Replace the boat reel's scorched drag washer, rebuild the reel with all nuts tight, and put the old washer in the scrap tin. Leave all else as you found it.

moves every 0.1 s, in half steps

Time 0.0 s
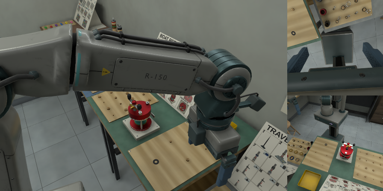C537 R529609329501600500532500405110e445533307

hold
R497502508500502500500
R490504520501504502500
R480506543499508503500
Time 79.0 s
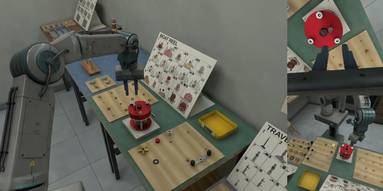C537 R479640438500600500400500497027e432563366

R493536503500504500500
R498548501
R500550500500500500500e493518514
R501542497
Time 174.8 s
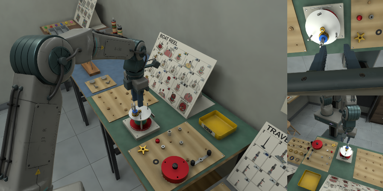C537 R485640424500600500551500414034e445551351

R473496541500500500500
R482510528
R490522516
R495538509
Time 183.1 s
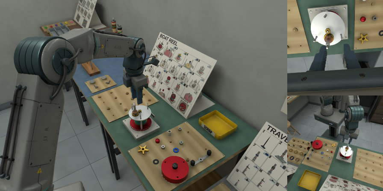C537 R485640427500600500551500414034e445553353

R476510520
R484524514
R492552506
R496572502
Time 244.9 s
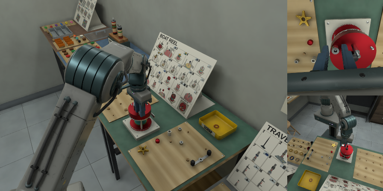C537 R488654422500600500438500579025e471557345

hold
R500500500
hold
R500500500500500500475
hold
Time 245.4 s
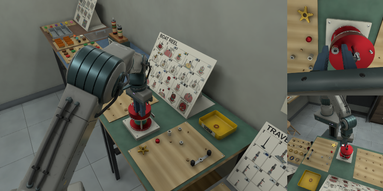C537 R488654423500600500435500576020e472558345

hold
hold
R500498500500508500500
R499500498500546500500
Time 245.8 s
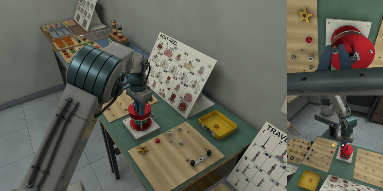C537 R488654423500600500438500579014e472558345

R499500498500588500500
R499500498500612500500e464488513
R499500498499616498500
R497500499499616498500
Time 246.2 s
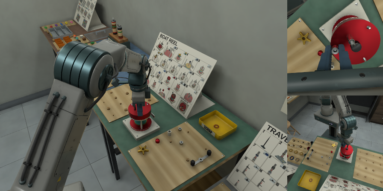C537 R488654423499600500510500599014e466556347

R498500501499616498500
R500500500499616498500
R500500500497616499500
R500500500497616499500
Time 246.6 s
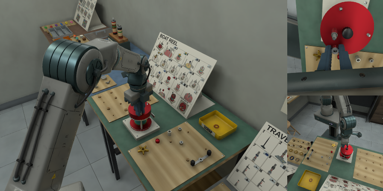C537 R488654423500600500580500560014e460555350

R500500500497616499500
R500500500499616498500
R500500500499618498500
R502500499499618498500
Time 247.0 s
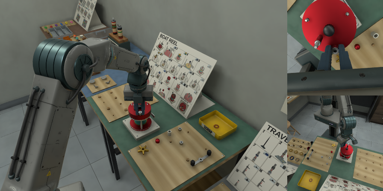C537 R488654423500600500598500481014e455554352

R502500499499616498500e467502518
R502500499499616498500
R502500499499616498500
R502500499499616498500
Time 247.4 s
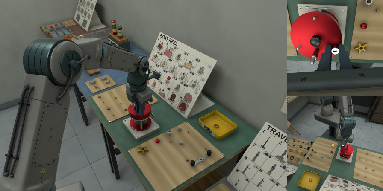C537 R488654423500600500554500416014e448555355

R502500499499616498500
R502500499499616498500
R501500497499618498500
R501500497499618498500
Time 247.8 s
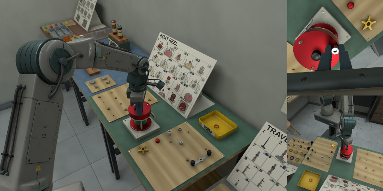C537 R488654423500600500475500403014e443556358

R501500497498618501500e465512519
R501500497498618501500
R501500497497610499500
R501500497499572498500
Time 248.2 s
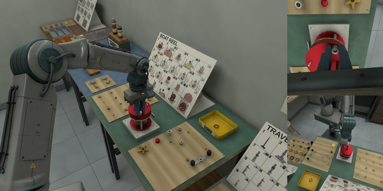C537 R488654423499600500415500448014e436558361

R501500497499530498500
hold
hold
R501500497500502500514
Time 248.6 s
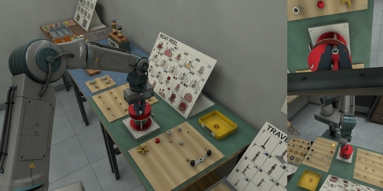C537 R488654423500600500412500453014e435558362

R501500497500500500511
hold
hold
hold
R500498500
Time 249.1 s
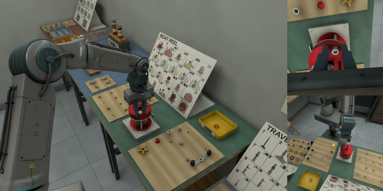C537 R488654422500600500412500453025e435558362

R500494500
R500482500
R500466500
R500450500
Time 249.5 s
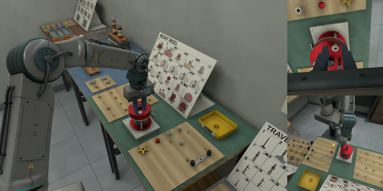C537 R488650422500600500412500453025e435557361

R502442499500498500500
R511456499500478500500
R522478500500452500500
R538506500498424501500
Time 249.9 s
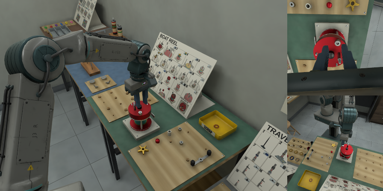C537 R491642422500600500424500435025e437555358

R547522500500404500500
R551532500501394502500
R551534500501392502500
R551538500500392500500
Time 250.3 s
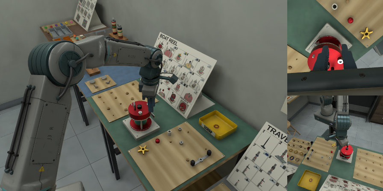C537 R501649422500600500488500401025e448558358

R551540500500390500500e552524506
R551538500501390502500e554526506
R553540499501392502500
R553540499503392501500
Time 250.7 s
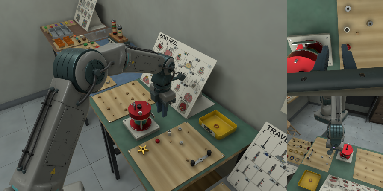C537 R512657422500600500561500421025e459563360

R551542500503392501500
R551540500500390500500
R551542500500390500500
R551542500500392500500
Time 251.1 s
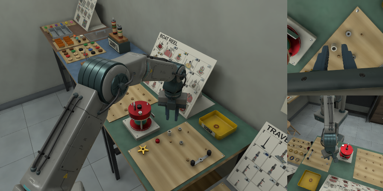C537 R522666423500600499599500486025e472570359

R548542499503396501500
R540540501503410501500
R531534501502432499500
R518520500500462500500
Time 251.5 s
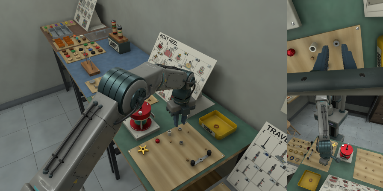C537 R530673423500600500591500542025e482578358

R506508499500486500500
R500500500
hold
hold
hold
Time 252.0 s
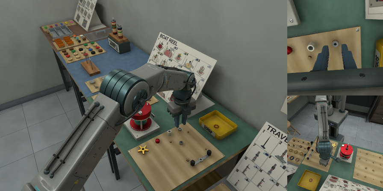C537 R530673423500600500590500544025e483579358

R500518500
R500536500
R500542500
R500532500
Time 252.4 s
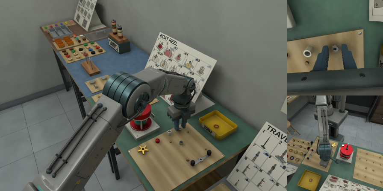C537 R530680423500600500590500544025e484582359

R500522500
R500514500
R500506500
hold
hold
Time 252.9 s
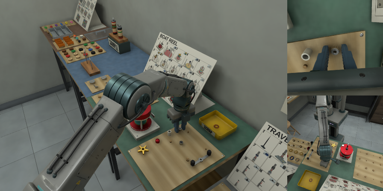C537 R530682423500600500590500544025e484583360

R500504500500500500475
hold
hold
hold
R497498499
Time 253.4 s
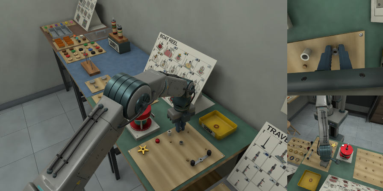C537 R531682423500600501590499544014e484583360

R497486499
R499468498
R502450499
R501454497
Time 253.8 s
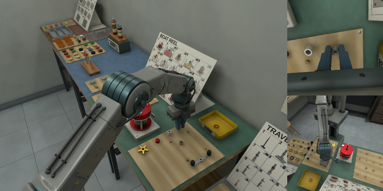C537 R530676423500600500590500544014e483580358

R500474500
hold
hold
hold
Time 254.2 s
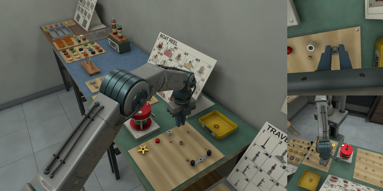C537 R530673423500600500590500544014e483579358

R491486504500484500500
R478472510500464500500e486484498
R458456518500436500500e480474496
R442446523500414500500e479468492
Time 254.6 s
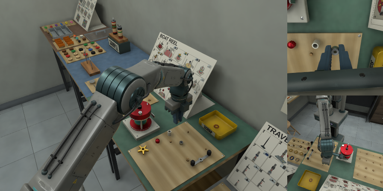C537 R526668425500600500577500564014e481576357

R433442527500398500500
R432440530501392502500
R430440531499392503500
R430442531501392502500
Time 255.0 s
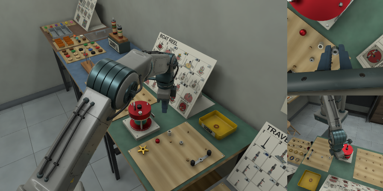C537 R512656431500600500513500599014e477570355

R432450530500398500500
R439460525500406500500
R450476521501420502500
R461490516501436502500
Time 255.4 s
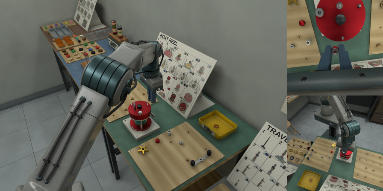C537 R500648436500600500449500586014e475567355

R472506511500458500500
R482518509500474500500
R491522504500488500500
R497520499
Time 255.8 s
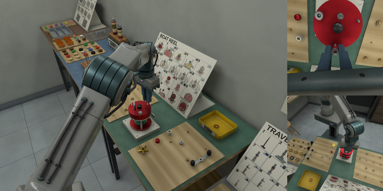C537 R496650438500600500431500572014e475569356

hold
R500504500501500502500
hold
hold
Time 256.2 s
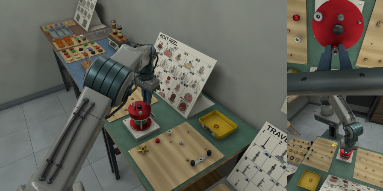C537 R495652438499600500431500572014e475569356

R502500499
R502502499
R502508499
R500510500
R500512500
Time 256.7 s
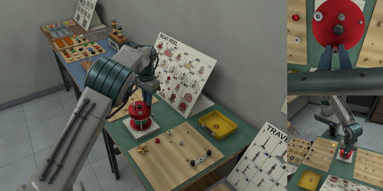C537 R496653438499600500431499572014e475570356

R500514500499506498500
R500510500499542498500
R500506500499584498500
R500506500499608498500
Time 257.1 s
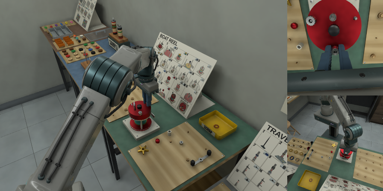C537 R496655438500600500454500589014e474569357

R500506500499612498500
R500506500499612498500
R500506500499612498500
R500506500497612499500e468498517
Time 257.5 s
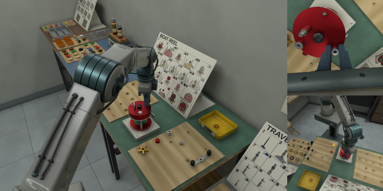C537 R495655438500600501530499595014e469568359

R501506502497612499500
R503506501497612499500
R503506501499612498500
R503506501499614498500
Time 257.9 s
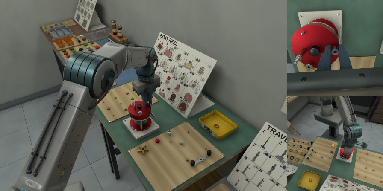C537 R495655438500600500588500547014e463567361

R503506501499614498500
R503506501499612498500
R503506501499612498500
R503506501499612498500
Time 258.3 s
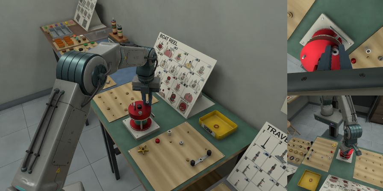C537 R495655438500600500596500470014e458567364

R503506501500612500500
R503506501500612500500
R503506501497614499500
R503506501497614499500e471510518
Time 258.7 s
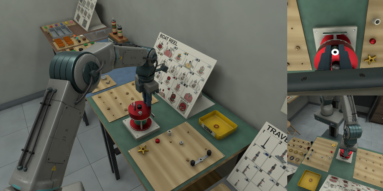C537 R495655438500600500547500412014e454568366

R503506501499612498500
R503506501499612498500
R504506498499612498500
R504506498499612498500
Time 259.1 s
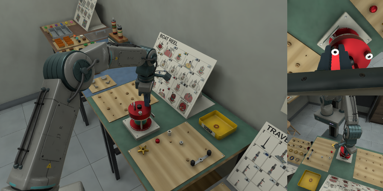C537 R495655438499600500471500404014e449569369

R504506498499614498500
R502506499497614499500
R502506499497612499500
R502506499497612499500e471518518
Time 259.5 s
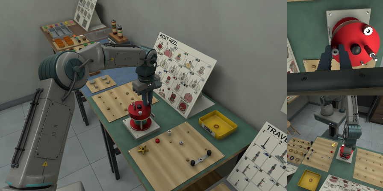C537 R495655438499600501412500453014e444571371

R502506499497606499500
R502504499497570499500
hold
hold
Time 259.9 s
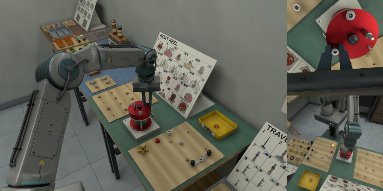C537 R495655438500600500400500501014e440573373

hold
R502498499500458500514
R502492499500414500511
R502492499500390500500
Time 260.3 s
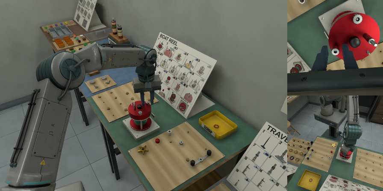C537 R496654438500600500404500473025e442571372

R500494500500388500500
R498498501500390500500
R500500500501390502500
R500500500501390502500
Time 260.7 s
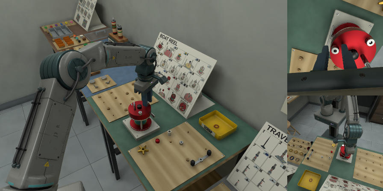C537 R495654438500600500451500413025e447569369

R502500499501388502500e519494489
R500500500500388500500
R499500498500390500500
R500498500501390502500
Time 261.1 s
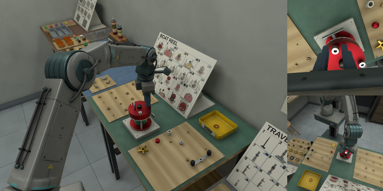C537 R495654438500600500527500404025e451568367

R502498499501390502500
R500500500501390502500
R500500500500388500500
R500500500500388500500
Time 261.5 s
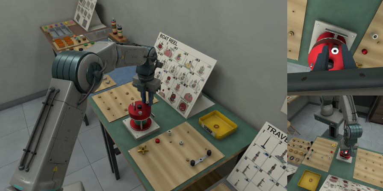C537 R496654438500600500587500451025e457567364

R500500500500390500500
R499500498501390502500
R499500498501390502500
R502500499501390502500
